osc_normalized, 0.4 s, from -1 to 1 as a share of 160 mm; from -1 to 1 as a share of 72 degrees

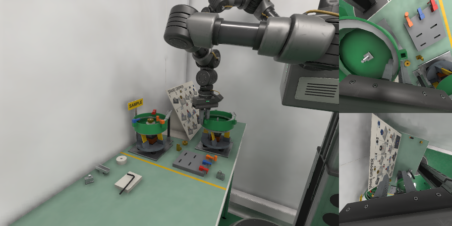R 532 -181 442, 0 0 -100, -87 -50 0, 36. L 419 100 143, -1 -1 -100, 69 73 -2, 15. Base. Camera 179 844 442, 48 -82 -32, -86 -51 1

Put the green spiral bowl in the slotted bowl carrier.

[0.000, 0.000, 0.000, 0.000, 0.000, 0.000, 0.35, 0.003, 0.001, -0.048, 0.000, 0.000, 0.000, 1.00, 0.000, 0.000, 0.000]
